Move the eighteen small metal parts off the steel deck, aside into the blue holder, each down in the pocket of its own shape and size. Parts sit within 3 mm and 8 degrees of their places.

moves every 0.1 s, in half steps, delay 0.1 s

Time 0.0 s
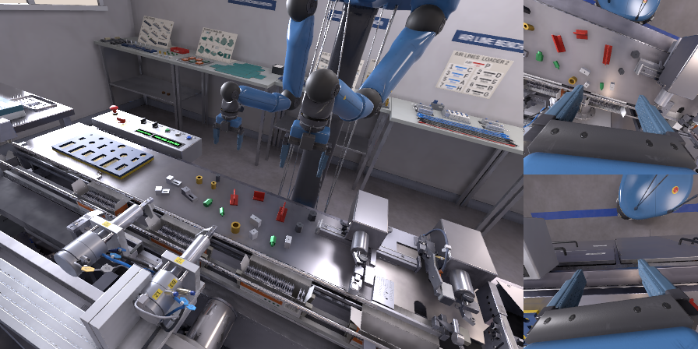C535 R481638492500600500596500473094e546594537 L540598398500600500596500473094e594563453

hold
B500499504
B500495516
B501490531
B502486544
B502482555
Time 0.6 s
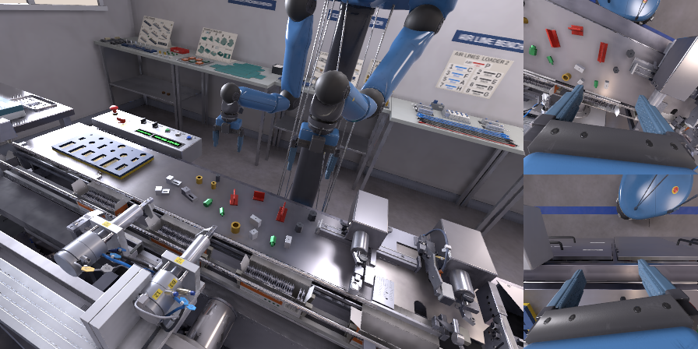C535 R481638486500600500598500479094e544594535 L547597396500600500598500479094e596563453

B502480564
B502478569
B503478570
B503479568
B502481561
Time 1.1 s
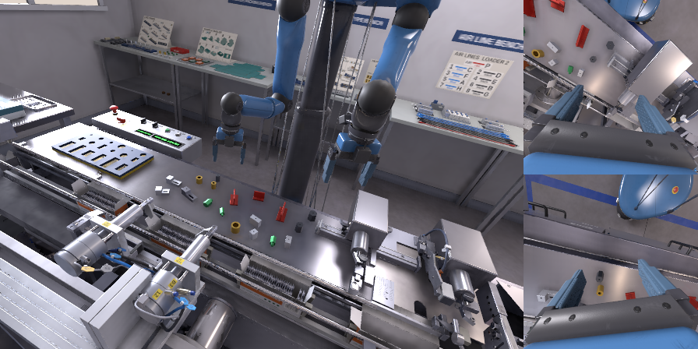C535 R486638460500600500600500504094e534594524 L572597389500600500600500505094e605563457

B501483553
B501487541
B501492527
B501497512
hold
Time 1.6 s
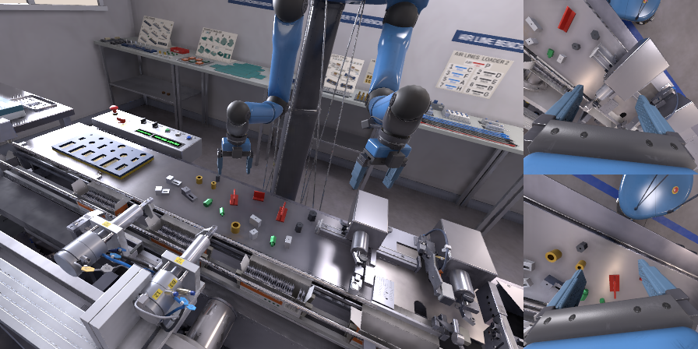C535 R492639444500600500598500520094e530594514 L588598388500600500598500520094e611563461

hold
hold
hold
hold
R486496483500504500460 L504494500492500503500
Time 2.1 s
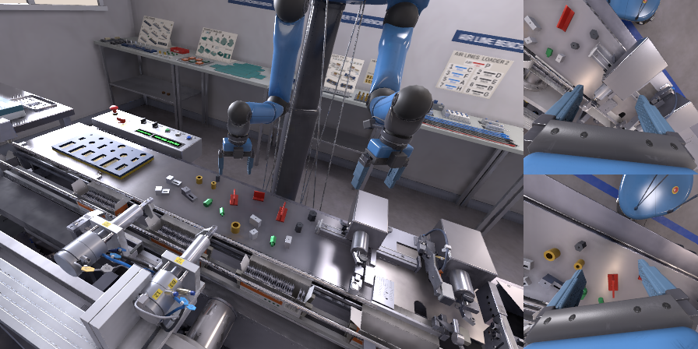C535 R493638444500600500598500520094e530594514 L589598388500600500598500520094e611563461

R476490465500508500460 L516488498485500504500
R472486459500518500460 L537478495478496505500
R471486458500528500460 L559464491473492506500
R472490459500532500464 L576456493475486506500
R473496462500534500500 L586456495478480505500
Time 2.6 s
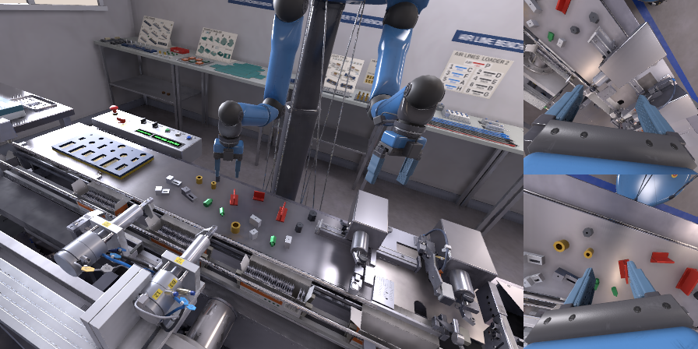C535 R486636435500600500600500504051e525595504 L598591386496598481597509524094e616569466

R471506463500534500500 L595466493483476503500
R473516463500534500500 L599478490488476501500
R474524464500534500500 L602492487496476500500
R476528465499534502500 L605504491503476499500
R477530468499532502500 L603510492506476501500
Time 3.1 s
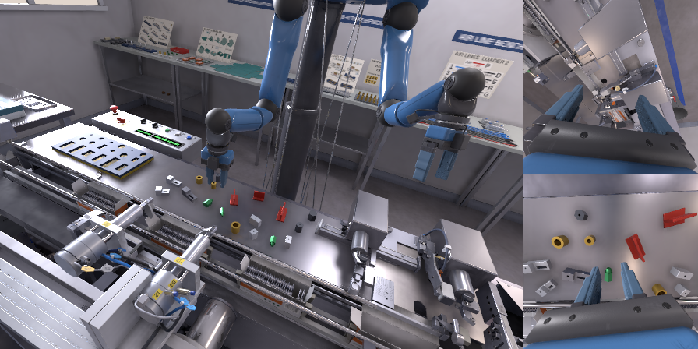C535 R478640425500600500596500471037e518594493 L625585384499595470589515543094e628573468

R476530470500530500500 L597512493507478499500
R477530474498524499500 L579508496509486500500
R480528476497516501500 L553504495511494500500
R488520483499508502500 L528502497509498500500
R493510490 L512500499
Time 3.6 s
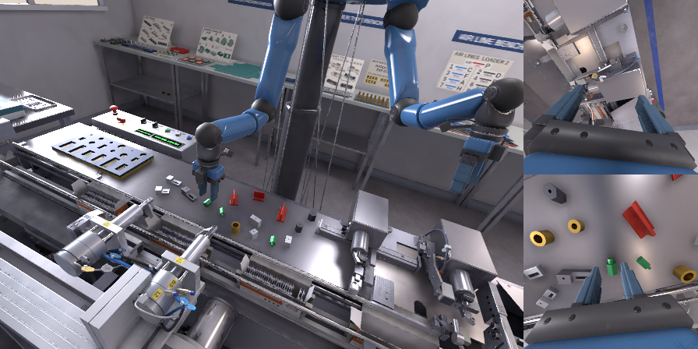C535 R473648417500600500587500450037e514592486 L646587382502598478582511556094e637569465

hold
hold
hold
L500500500
R502502501
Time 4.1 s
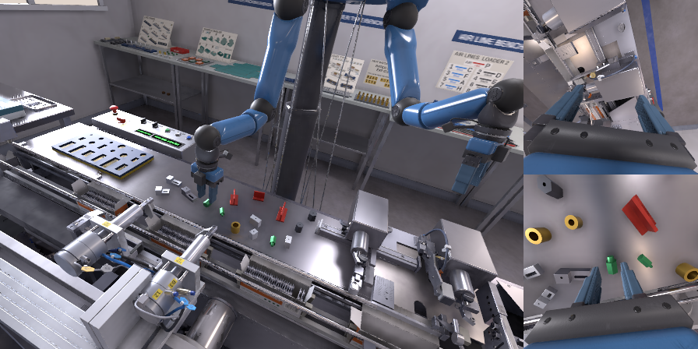C535 R472649416500600500587500450037e513592485 L647587382502598479582510556094e638568464

R502516501
R504530500501502498500
R504530500
R503522499
R502512501
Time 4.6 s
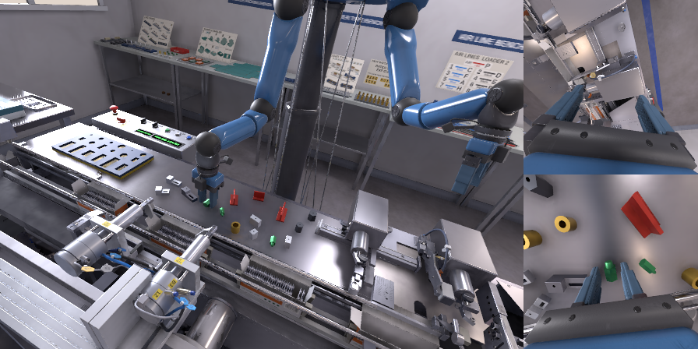C535 R473654416501600500586500449037e513591485 L647588382503598479582510556094e638568464

hold
hold
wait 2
R500500500500500500463
hold
R500498500
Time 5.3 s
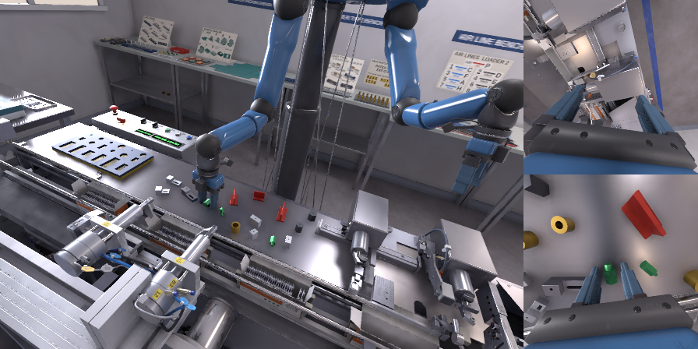C535 R473656416500600500586500449035e513592485 L647588382503598479582510556094e638568464

hold
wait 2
R500498500
R498484499
R498468499
R500458500
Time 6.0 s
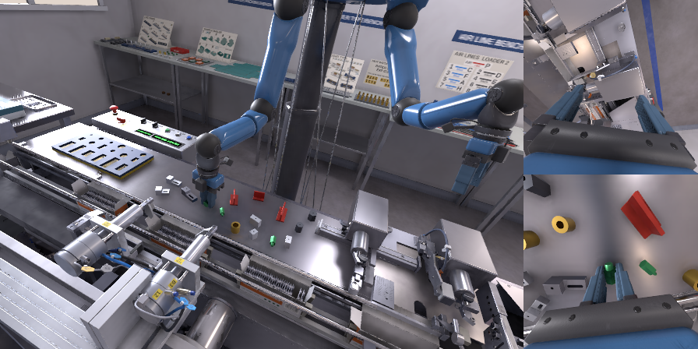C535 R473654416500600500586500450020e513592485 L647588382503598479582510556094e638568464

R501456503
R499468502
R499484502500500500500
hold
hold
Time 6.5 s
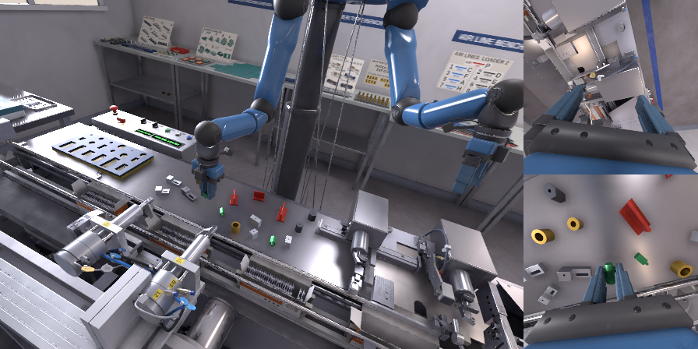C535 R473645416500600500586500450020e513592485 L647588382502598479582510556094e638568464

R500500500
hold
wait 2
R508494506500494500500
R516488509500486500500
R516490509500476500500
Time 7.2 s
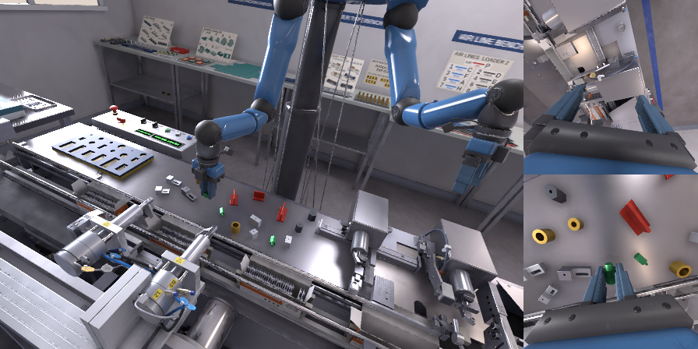C535 R473645417500600500587500451020e514592485 L647588382503598479582510556094e638568464

R510496507500468500500
R507498503500464500500
R505498502500464500500
R505498504500464500500
R505498504500464500500
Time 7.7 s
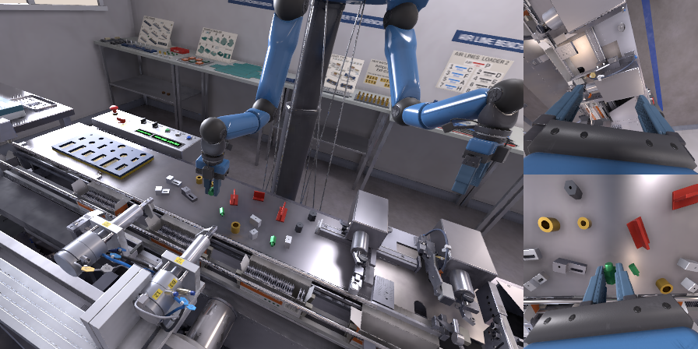C535 R476643418500600500598500478020e515592487 L647588382502598479582510556094e638568464

R505498502500464500500
R505500502500464500500
R505500504500464500500
R505502504500464500500
R505502502500464500500
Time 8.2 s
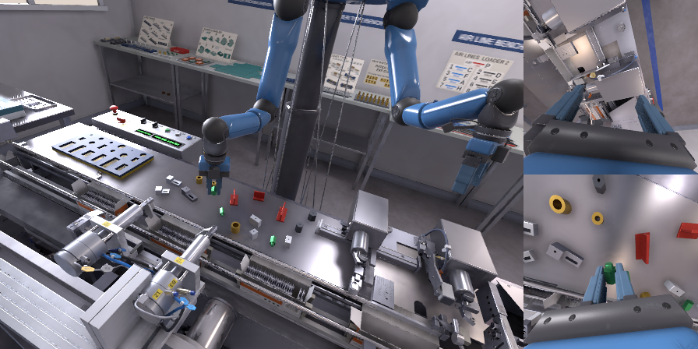C535 R478643419500600500599500513020e516593489 L647588382503598479582510556094e638568464

R504502502500464500500
R503502503500464500500
R505502504500464500500
R505502502499464502500
R504502502500464500500
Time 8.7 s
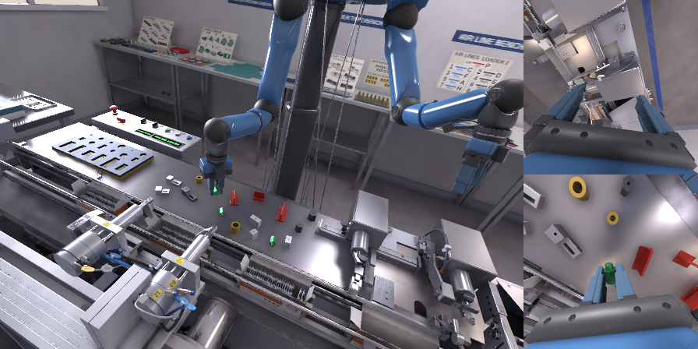C535 R479644420500600500589500546020e517593490 L647588382503598479582510556094e638568464

R503504503500464500500
R503504503500464500500
R503504503500464500500
R504504502500464500500
R504504502500464500500
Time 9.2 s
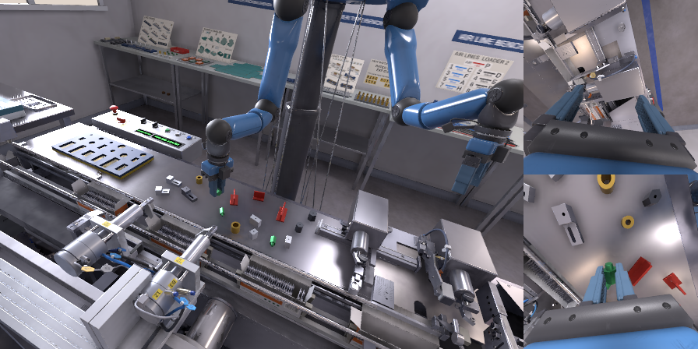C535 R480645420500600500567500574020e517593491 L647588382503598479582510556094e638568464

R503504503500464500500
R503506503500464500500
R502506501500464500500
R502504501500464500500
R502504501499466502500
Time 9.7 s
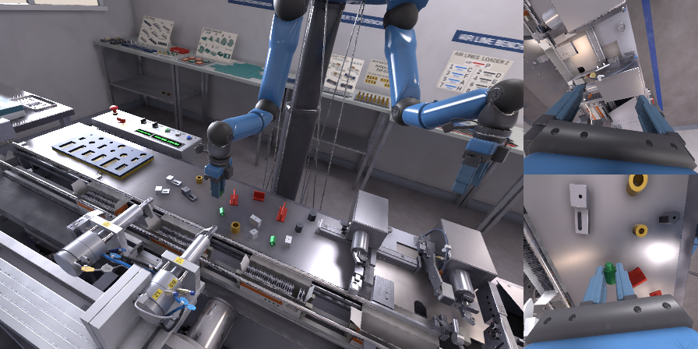C535 R481647421500600500538500593020e518593491 L647588382503598479582510556094e638568464

R504504502499466502500
R504504502500464500500
R502504501500464500500
R501506503500464500500
R501506503500464500500
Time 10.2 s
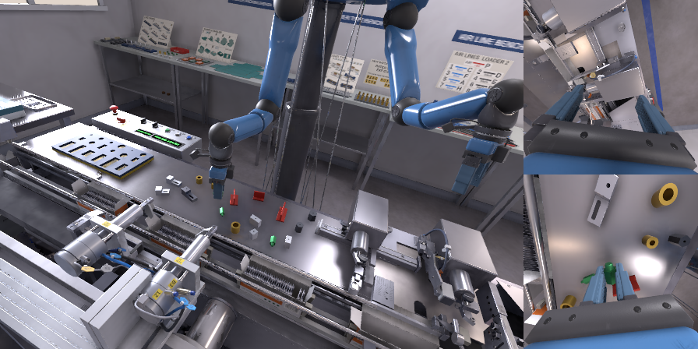C535 R481648421499600500504500600020e518593492 L647588382503598479582510556094e638568464

R503506503500466500500
R503510503500472500500
R504516502500480500500
R504516502
R501512503
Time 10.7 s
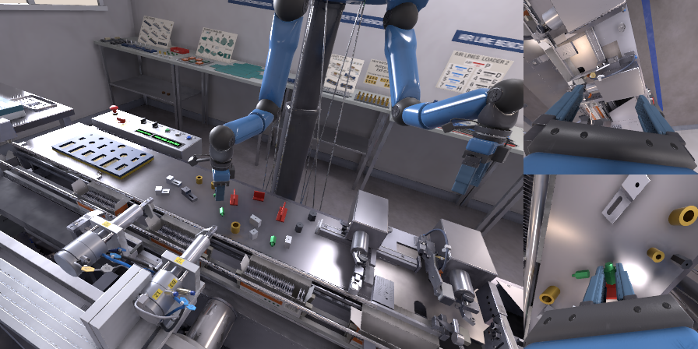C535 R482651422499600500476500597020e519594493 L647588382503598479582510556094e638568464

R499508502
R500506500
R500504500
hold
hold
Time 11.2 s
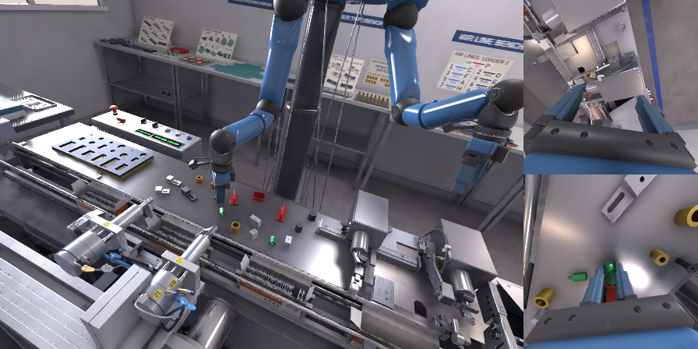C535 R482654422499600500476500597020e519594493 L647588382503598479582510556094e638568464

R499502502500498500500
R499506502
R500508500
R500508500
hold
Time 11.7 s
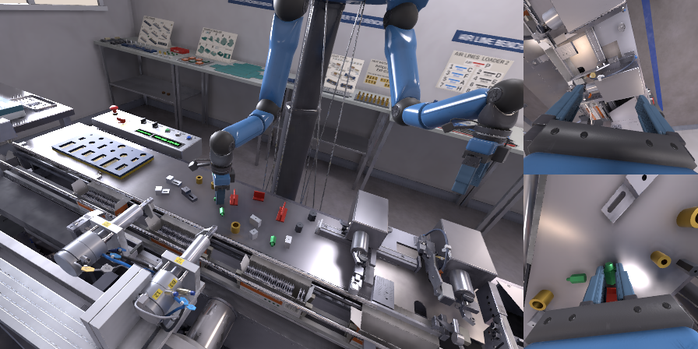C535 R482655422499600500475500597020e519594493 L647588382503598479582510556094e638568464

hold
hold
R500500500500500500515
R500500500500500500512
hold
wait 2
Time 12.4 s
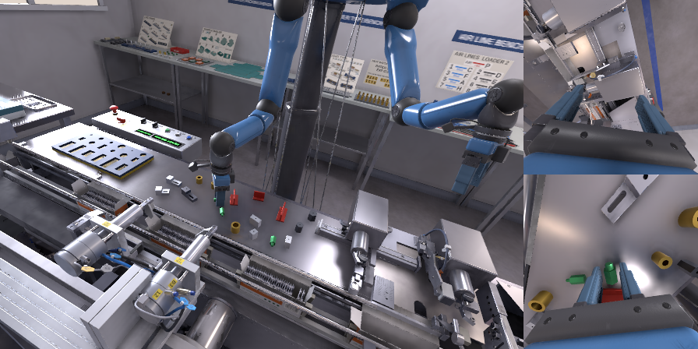C535 R482656422499600500475500597032e519594493 L647588382503598479582510556094e638568464

hold
R500490500
R499472502
R499448502
R498426499
R499434497
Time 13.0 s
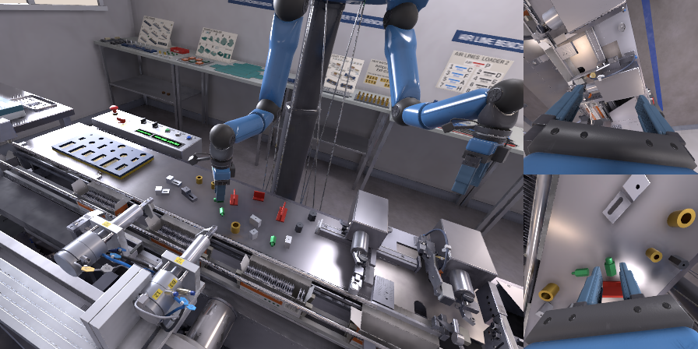C535 R482647422499600500475500597032e519594493 L647588382503598479582510556094e638568464

R500468500
hold
R500500500
hold
hold
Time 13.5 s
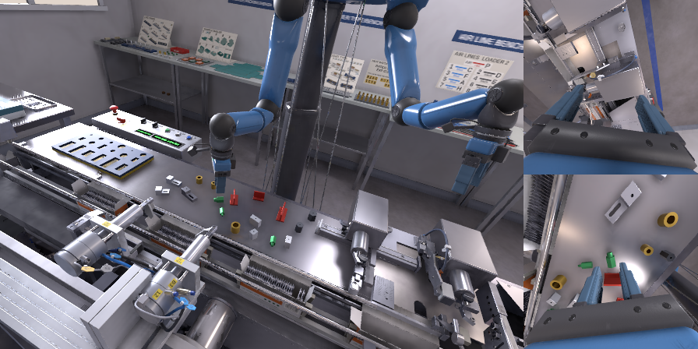C535 R482641422499600500475500597032e519594492 L647588382503598479582510556094e638568464

R502498501501500503500
R504498502500500504500
R503502503501500513500
R501506503503500523500
R500508500502500529500
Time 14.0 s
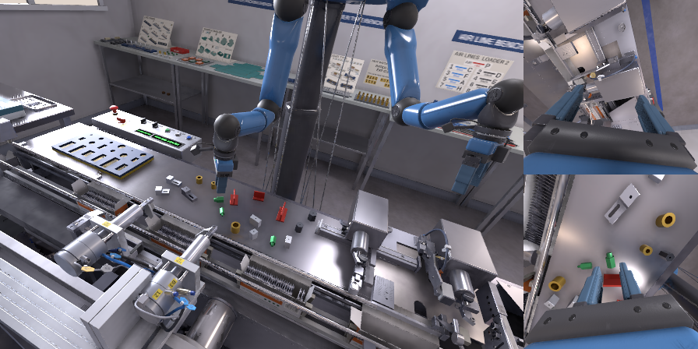C535 R482641422492600501475497597032e520594493 L647588382503598479582510556094e638568464

R500506500498500534500
R502506501495500535500
R500506500493500534500
R500506500490498533500
R502508501487498534500
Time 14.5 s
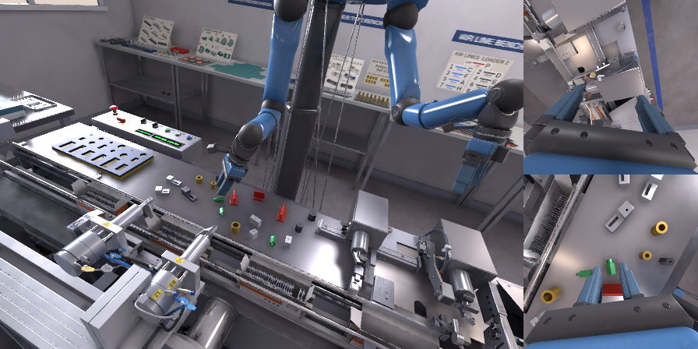C535 R482643422461592498477493597032e524595500 L647588382503598479582510556094e638568464

R501508503485498533500
R501506503484498530500
R500506500487496525500
R500506500490496517500
R500508500494498508500
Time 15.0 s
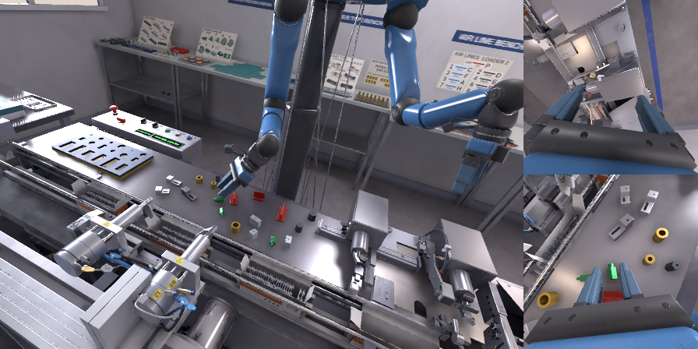C535 R483645422438577486475498597032e526595510 L647588382503598479582510556094e638568464

R500508500
hold
R500502500
hold
hold
R501516503
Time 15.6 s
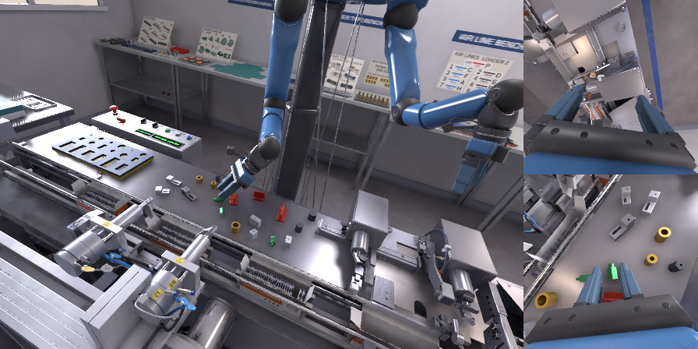C535 R483646422436575484475500597032e526595511 L647588382503598479582510556094e638568464

R501530503
R502532501
R502526501
R500514500
hold
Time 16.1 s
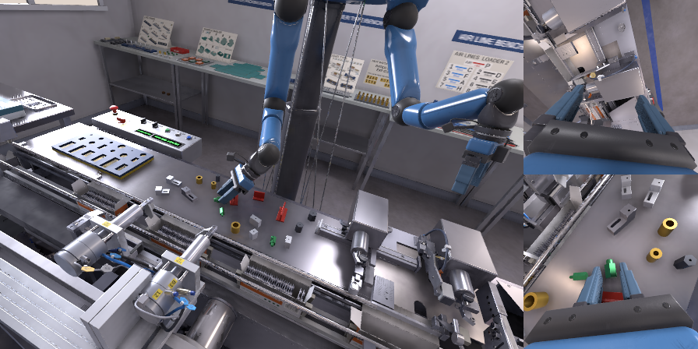C535 R483653422436576484475499597032e526595510 L647588382503598479582510556094e638568464

hold
hold
R499500502500500500468
hold
hold
hold
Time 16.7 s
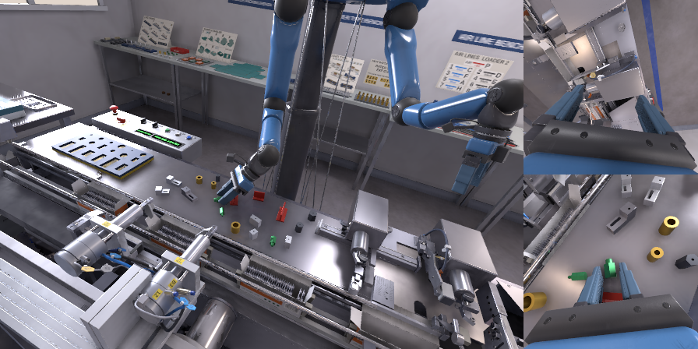C535 R483653422436576484475500597024e526595510 L647588382503598479582510556094e638568464

hold
hold
R500490500
R501476498
R501462498
R502454501
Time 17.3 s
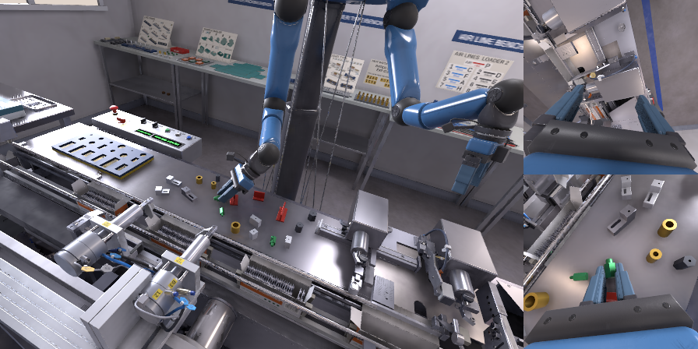C535 R483651422437576484475500597020e526595510 L647588382503598479582510556094e638568464

R502462501
R500478500
R500490500
hold
hold
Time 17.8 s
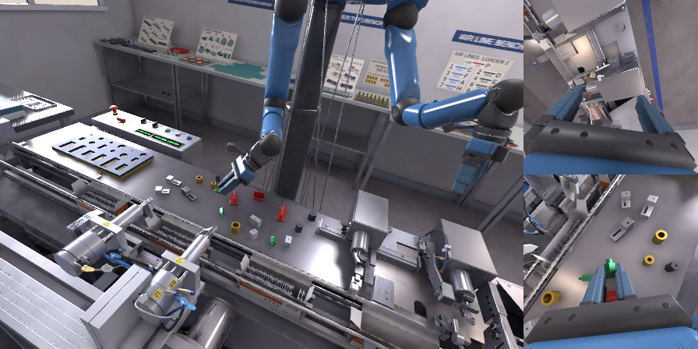C535 R483643422437576484475500597020e526595511 L647588382502598479582510556094e638568464

hold
R479494512503502499500
R457490527505504498500
R437486537501512494500
R424486542491522491500
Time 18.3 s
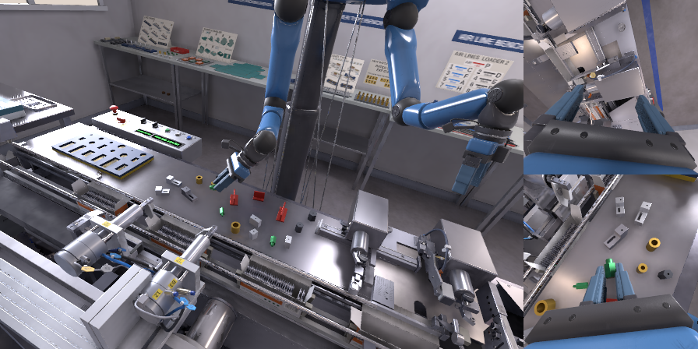C535 R477642426437577487477498597020e526595512 L647588382502598479582510556094e638568464

R432488539483528490500
R446490533480530491500
R455494528481530494500
R458496525481530494500
R459496523479530493500
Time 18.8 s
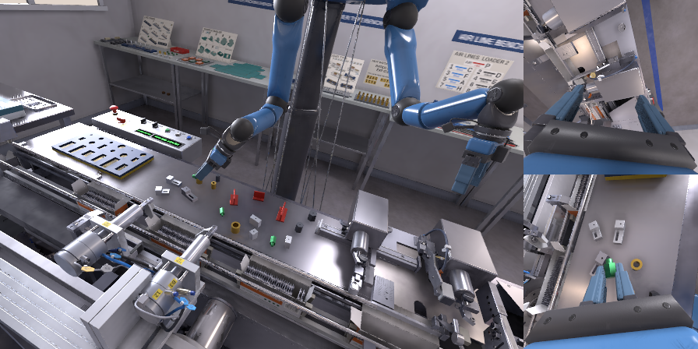C535 R461639435441580490504515599020e529594513 L647588382502598479582510556094e638568464

R459496523479530493500
R459498523479530493500
R457498522479530493500
R458496520478530495500
R460494519478530495500
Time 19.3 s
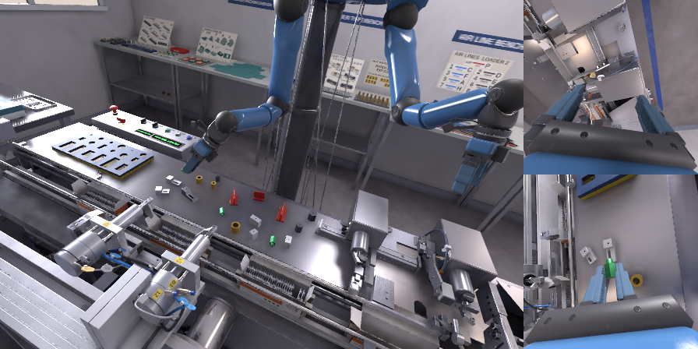C535 R449639441445583490533533588020e530595511 L647588382502598479582510556094e638568464

R460494519477530496500
R460496521477530496500
R461498524477530496500
R461500524477530496500
R461502524477530496500
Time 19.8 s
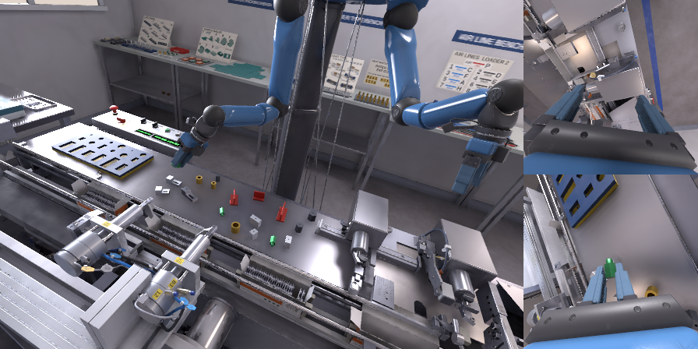C535 R438638447445582488557548566020e529595509 L647588382502598479582510556094e638568464

R459500523479530497500
R459498523479528497500
R458498525477530496500
R460498526478530495500
R461498524480530495500
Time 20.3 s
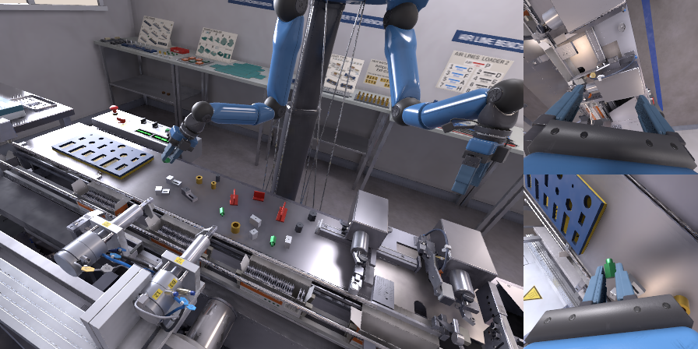C535 R427638454444582486574557536020e526595506 L647588382502598479582510556094e638568464

R458500525479530497500
R460502526477530496500
R458500525477530496500
R459500523479530497500
R459498523479530497500
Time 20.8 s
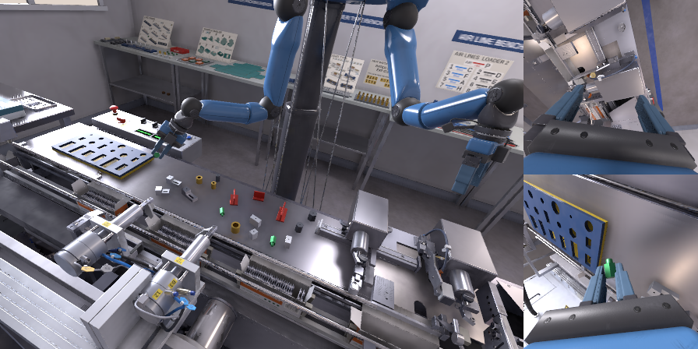C535 R415638461443581485582558501020e521595504 L647588382502598479582510556094e638568464

R457496522477530496500
R457498522477530498500
R458500520478530499500
R459500523478530499500
R459496523478530499500
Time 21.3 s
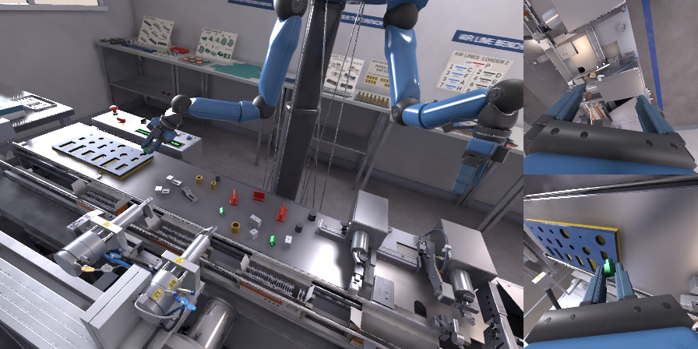C535 R403638466440579485578552466020e515594502 L647588382502598479582510556094e638568464

R459498523478528499500
R457500522476528500500
R459500523476530500500
R458500525478530501500
R457500527478528501500
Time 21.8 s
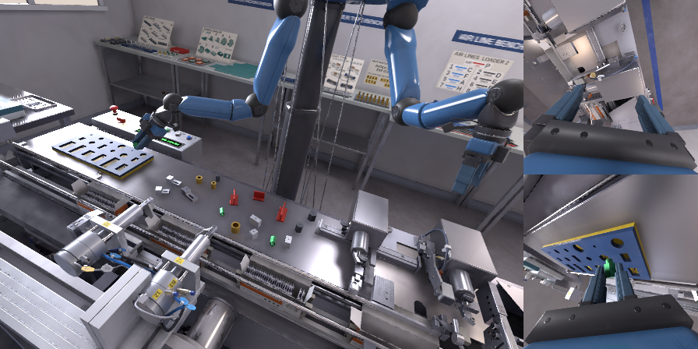C535 R392638473437576485564541435020e507593501 L647588382502598479582510556094e638568464

R457500527478530501500
R459500523478530501500
R459500523478528501500
R458500525475528502500
R457500527475528502500
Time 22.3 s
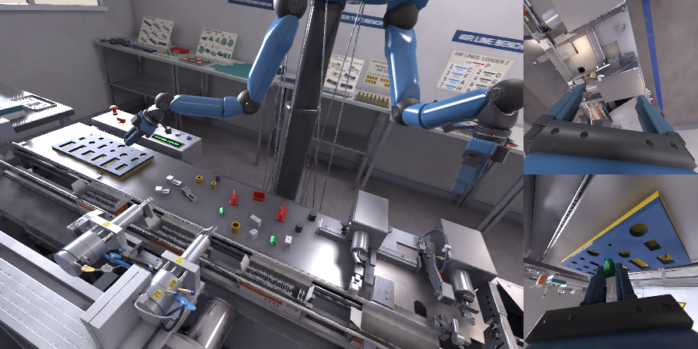C535 R380639480432572487542524413020e499591501 L647588382502598479582510556094e638568464

R455500528477528503500
R451500531476528505500
R440500536478528505500
R429502540480526504500
R435510537486516502500
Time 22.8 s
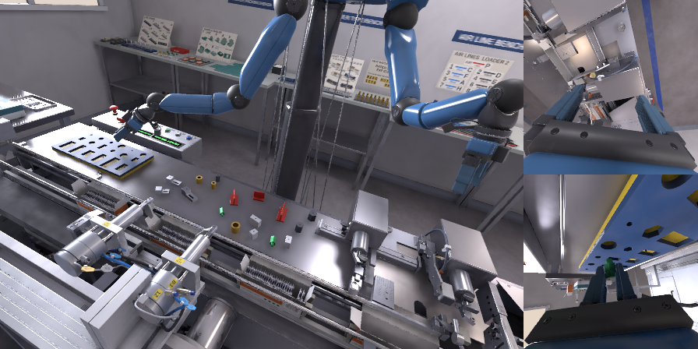C535 R365639489426567490517504401020e489587502 L647588382502598479582510556094e638568464

R455516528494506499500
R477516516498502499500
R493512506
R502506501
R503504499
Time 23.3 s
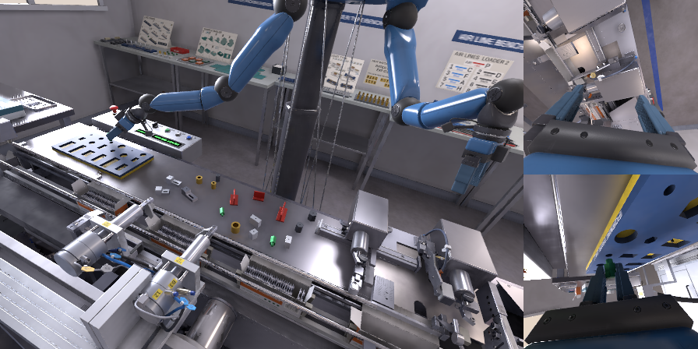C535 R356643494426566491511499401020e477580503 L647587382503598479582510556094e638568464

hold
hold
hold
R500502500502498505500
R500504500505498509500
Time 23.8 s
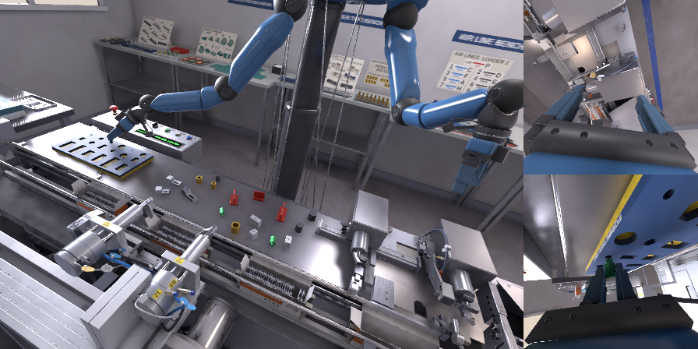C535 R356643494425566491511499401020e476580503 L647587382503598479582510556094e638568464

R501506498
R501508498501500503500
R500512500
R500518500
R500512500
